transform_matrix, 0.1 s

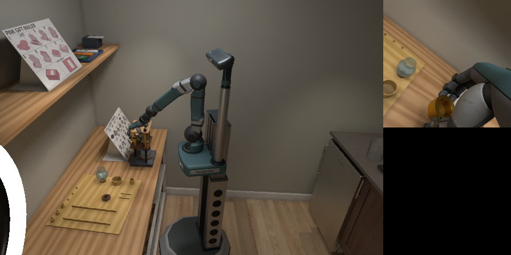R 420 -132 305, 0 1 -100, 92 -39 0, 31, tips 15 23 124, 25 68 125, 6 70 125. Base. Camera 416 1514 1252, -20 -86 -47, -98 20 4
matrix: 0.391 0.920 0.003 0.420 0.920 -0.391 0.006 -0.132 0.007 0.001 -1.000 0.305; gripper: 0.031; thumb: 0.015 0.023 0.124; index: 0.025 0.068 0.125; middle: 0.006 0.070 0.125
base: 0.000 0.000 0.000

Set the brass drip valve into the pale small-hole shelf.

matrix: 0.485 0.874 0.004 0.405 0.874 -0.485 0.006 -0.173 0.007 0.001 -1.000 0.343; gripper: 0.016; thumb: 0.018 0.042 0.119; index: 0.023 0.058 0.123; middle: 0.006 0.061 0.122
